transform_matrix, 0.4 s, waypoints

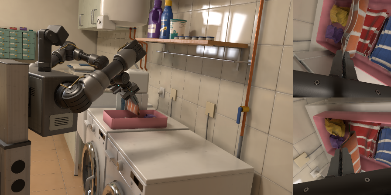R 631 -56 1016, 66 0 -75, -73 24 -64, 4. L 673 72 1016, 54 -36 -76, -73 25 -64, 4. Base. Camera -613 -1307 1375, 72 67 -18, 69 -72 8
right matrix: -0.184 -0.731 0.657 0.631 -0.970 0.244 0.000 -0.056 -0.160 -0.637 -0.754 1.016; gripper: 0.004
left matrix: -0.420 -0.730 0.539 0.673 -0.898 0.247 -0.365 0.072 0.133 -0.637 -0.759 1.016; gripper: 0.004
base: 0.000 0.000 0.000

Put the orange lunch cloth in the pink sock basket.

right matrix: -0.288 -0.718 0.634 0.632 -0.943 0.326 -0.060 -0.055 -0.164 -0.615 -0.771 0.982; gripper: 0.000
left matrix: -0.508 -0.717 0.478 0.687 -0.851 0.329 -0.410 0.069 0.137 -0.615 -0.777 0.983; gripper: 0.003
base: 0.000 0.000 -0.001
